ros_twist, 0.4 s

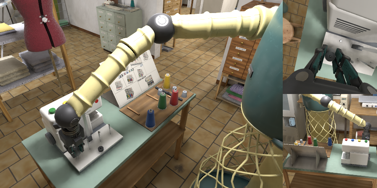R 834 305 100, 16 -7 -98, -42 -91 0, 28. Camera 402 705 794, 24 -76 -61, -95 -30 0

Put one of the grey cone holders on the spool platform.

twist: {linear: {x: 0.000, y: 0.000, z: -0.079}, angular: {x: 0.00, y: 0.00, z: 0.00}}
gripper: {position: 0.020}
